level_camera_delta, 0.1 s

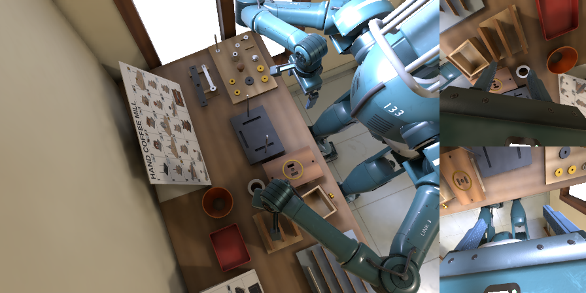R 155 989 493, 0 100 0, -37 0 93, 110. L 59 1049 148, 0 100 0, -97 0 25, 59. Base. Camera 1241, -8 95 31, 100 9 0

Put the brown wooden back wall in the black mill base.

R500500500 L496509488500484500497 B500500500
